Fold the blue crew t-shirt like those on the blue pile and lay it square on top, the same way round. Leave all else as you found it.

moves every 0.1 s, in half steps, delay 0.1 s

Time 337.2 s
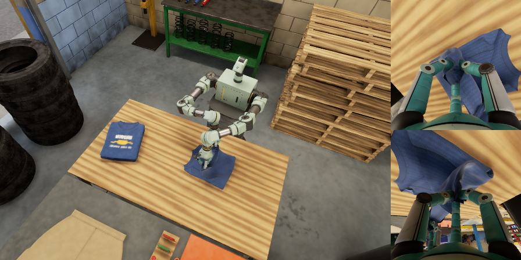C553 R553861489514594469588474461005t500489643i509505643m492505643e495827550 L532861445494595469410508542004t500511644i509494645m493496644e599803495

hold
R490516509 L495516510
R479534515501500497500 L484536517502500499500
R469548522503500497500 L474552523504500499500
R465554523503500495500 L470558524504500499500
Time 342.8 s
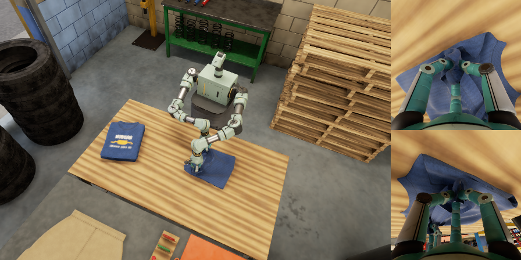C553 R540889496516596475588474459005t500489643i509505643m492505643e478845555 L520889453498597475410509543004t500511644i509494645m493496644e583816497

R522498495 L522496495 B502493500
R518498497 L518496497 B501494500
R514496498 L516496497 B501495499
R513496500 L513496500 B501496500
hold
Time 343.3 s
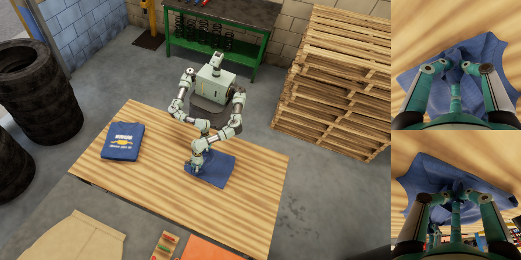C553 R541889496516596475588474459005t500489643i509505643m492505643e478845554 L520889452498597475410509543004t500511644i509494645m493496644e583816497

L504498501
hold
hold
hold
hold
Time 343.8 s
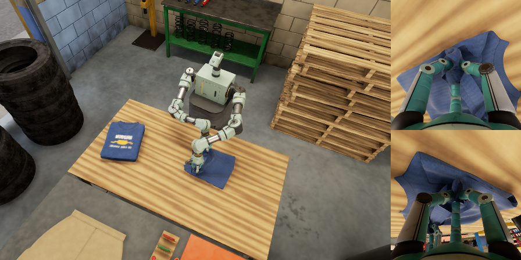C553 R541889496516596475588474459005t500489643i509505643m492505643e478845554 L520890452498597475410509543004t500511644i509494645m493496644e583816497

R495500504503500501500t500524483i469482472m530482472 L495498504502500499500t500473481i466521467m532518469
R493502504505500503500t500514490i479488483m520488483 L493500504506500500500t500484489i476515480m521512482
R491502505508500506500t500493500i502501499m497501499 L491500505508500500500t500506499i501501497m497498498
R491502505508500506500t500477503i520512503m479512503 L489500505508500500500t500523502i520489501m478487502
R490500507510500505500t500475504i523514504m476515504 L485498507509500501500t500525503i523487502m475485503
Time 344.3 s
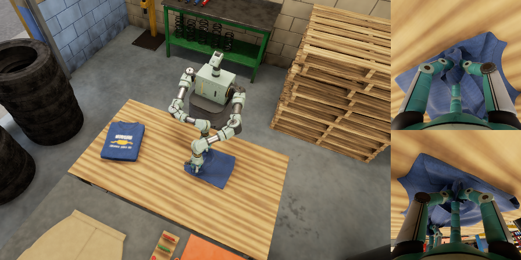C553 R540889496514597479588478459018t500480644i514508643m486507643e479843554 L519890452498598479410507543016t500519644i513492644m487493643e581816497

R486498509510500505500t500481503i520513503m479513504 L484496509511500501500t500520502i521488503m478487503
R482496510512500505500t500494501i509505501m491505501 L482494510511500501500t500507500i509495501m491495501
R482490510512500505500i502501500m498501500 L483490512511500503500t500501500
R486474509510500505500m501500500 L488474508
R494454506506500506500 L494456506t500499500i499500500m501500500
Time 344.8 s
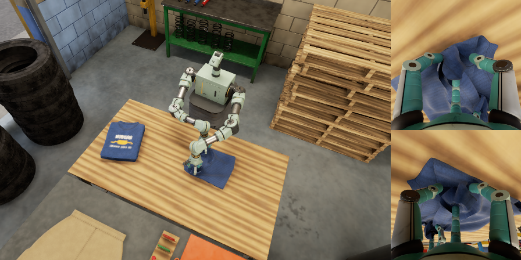C553 R537888497511599486589485457058t500463647i532518646m468518646e479840553 L516888454497599486410503543058t500537646i532482646m468482646e577817498

R497440503502500508500 L499438504501500504500
R503436501502500506500 L503434503
R517450493501500504500 L520448498
R536468482 L539468490
R551482474 L555484483
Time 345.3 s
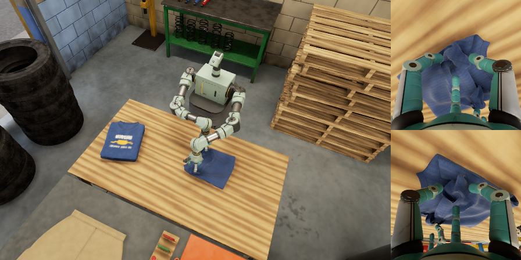C553 R539879496508599488589488457057t500463647i532518646m468518647e483831551 L518879453495599487410501543057t500537646i531482646m469482646e580811498

R558490470 L562490479
R559490467 L564492478
R556490470 L561492479
R540492479 L542492487
L524494495
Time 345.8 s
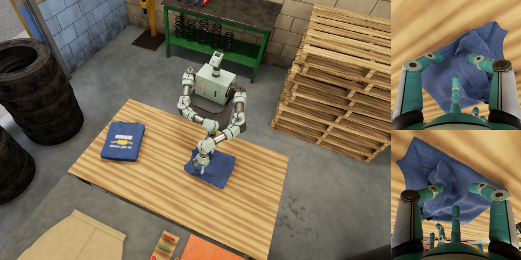C553 R550877490507599488589488457057t500463647i532518646m468518647e498828548 L530878448495599487410501543056t500537646i531482646m469482646e590810497

hold
hold
hold
hold
R508502500501500502500 L510500499502500499500
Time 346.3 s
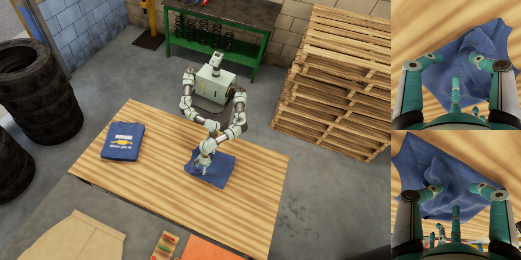C553 R551877489507599488589488457057t500463647i532518646m468518647e499828548 L531878448495599487410501543056t500537646i531482646m469482646e591810497

R516506499501498504500 L518504497
R518508497502500506500e537452499 L521508493e499508498
Re527448500 L518506497502500499500e501514497
Le495512497
R498496501
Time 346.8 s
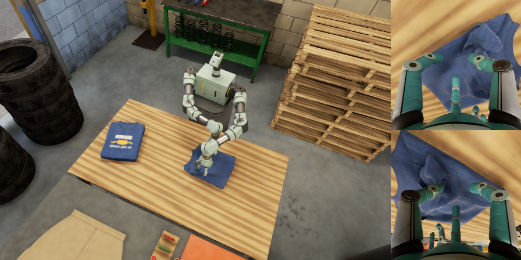C553 R554879488504599489590491457057t500463647i532518646m468518647e504822548 L534879447495599488410501543056t500537646i531482646m469482646e592811497

hold
hold
hold
B500502500
B499511500
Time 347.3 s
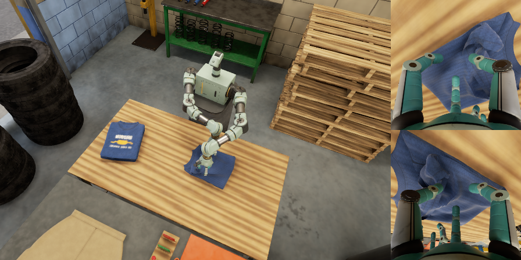C553 R553879488505599489590491457057t500463647i532518646m468518647e504821548 L534879447496599488410501543056t500537646i531482646m469482646e593811496

B498525500
R507500502500500500500 B496536500
B496538500
B497531500
R495496504 B499518500
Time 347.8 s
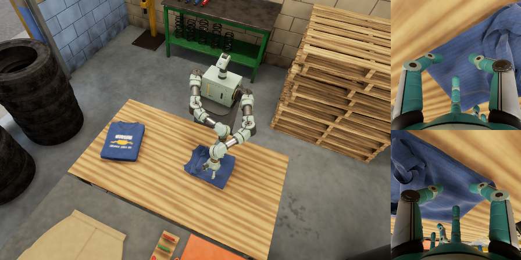C553 R571879481504599489590491457057t500464647i532518646m468518647e519821541 L552880439495599489410500543056t500537646i531481646m469482646e608811490

hold
hold
R492494507
hold
hold
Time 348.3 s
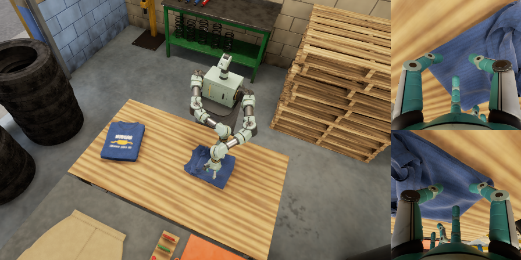C553 R568879481506599489590490457057t500463647i532518646m468518647e519821541 L549879440496599488410502544056t500537646i531481646m469482646e608811489

hold
hold
hold
hold
hold
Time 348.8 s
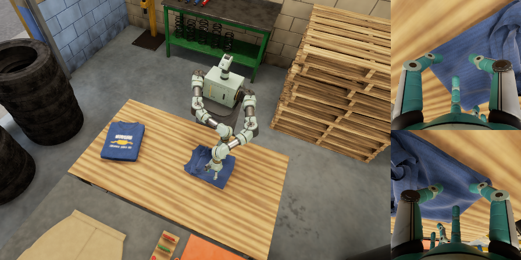C553 R569879481505599489590490457057t500464647i532518646m468518647e519821541 L550879440496599488410501544056t500537646i531481646m469482646e608811489

hold
R490512507501500502500 L490510509502500499500
R477524513504500505500 L478524515504500499500
R468536518504500507500 L465534521506500498500
R466540519506500506500 L462536520506500498500
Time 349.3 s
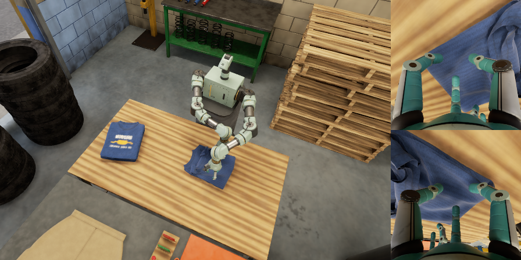C553 R566883482503599490590493457057t500464647i532518646m468518647e518822541 L547883441496599491410501544056t500537646i531481646m469482646e605813489

R474540517504500507500 L472534517
R485536511504500505500 L483532514
R492532507 L492530509
R495528506501500504500 L496528508
R497520505501500502500 L497520505
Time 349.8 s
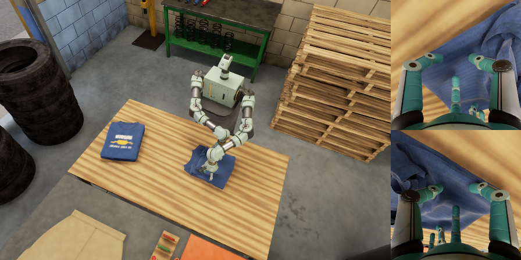C553 R563890484500600493590497457057t500464647i532518646m468518647e516826541 L544890443496600492410500544056t500537646i531481646m469482646e602818489

L497510505
hold
hold
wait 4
R497496505
R495496506 L499496503
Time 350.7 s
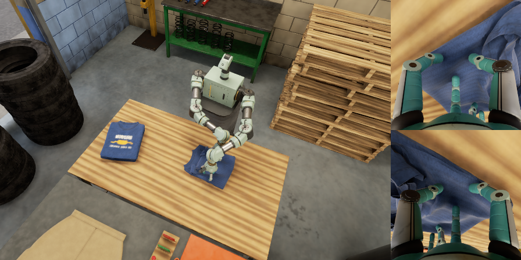C553 R563891484499600493590497457057t500464647i532518646m468518647e516827541 L543891443496600492410500544056t500537646i531481646m469482646e601819489

hold
hold
R499498503
hold
hold
R492500507 L492500509
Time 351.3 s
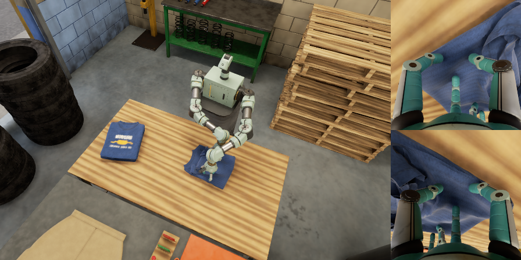C553 R563891484499600493590497456057t500464647i532518646m468518647e516827541 L543891443496600492410500544056t500537646i531481646m469482646e601819489

R484500509501500502500 L485502513
R479502513 L478504517
R475502514501500504500 L477504520499500498500
R473500515 L473502521
R470498518 L470500520
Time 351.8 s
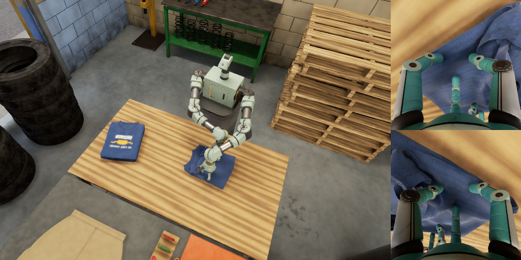C553 R559892486498600493590499456057t500464647i532518646m468518647e512827541 L539892445497600492410501544056t500537646i531481646m469482646e598819490

R466498519 L469498520
R465498521 L465498521
R464498520 L465498521
R465496521 L465498521
R465496521 L467498521
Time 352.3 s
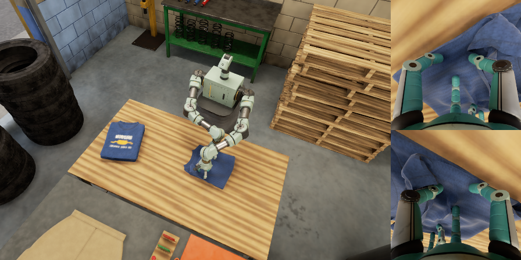C553 R553892489497600493590499457057t500464647i532518646m469519647e504827542 L533893448497600492410501543056t500536646i531481646m469482646e593820491

R465496521 L467496521
R467498521 L467496521
R464498520 L466496519
R464498520 L466496519
R464498520 L465496521
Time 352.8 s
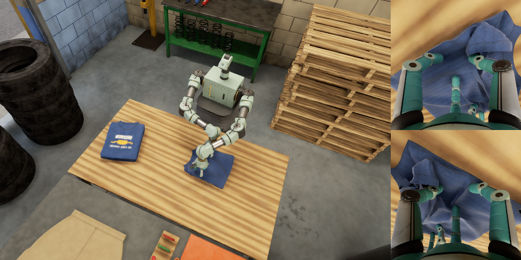C553 R545892492497600493590499457057t500464647i532518646m469519647e496827544 L525893452497600492410501543056t500536646i531481646m469482646e587820493

R464496520 L467496521
R469496520 L467496521
R476496516 L478498515
R487498510 L487498510
hold
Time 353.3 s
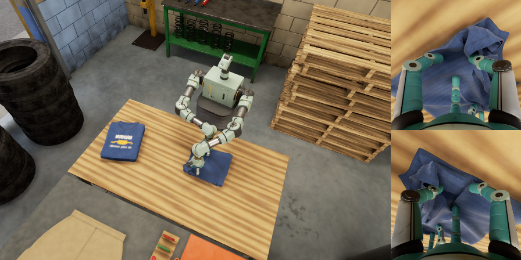C553 R540892495497600493590499457057t500464647i532518646m469519647e490826546 L520893454497600492410501544056t500536646i531481646m469482646e582820495

hold
Rm500499500
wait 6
Rm501499500
hold
R499496503499500498500 L499494504
R493488504498500494500 L495484506498500494500
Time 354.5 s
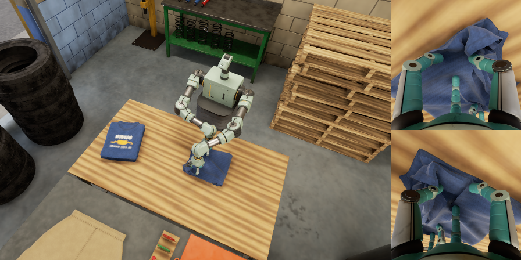C553 R540892495498600493590499457057t500464647i532518646m469518647e490826546 L520893454497600492410501543056t500536646i531481646m469482646e582821495

R488480508496502489500 L488476508497500490500
R479478513495502489500 L479476513497500490500
R470484518 L469484516498500492500
R466492519498500494500 L466492519
R465496517 L466496519497500497500
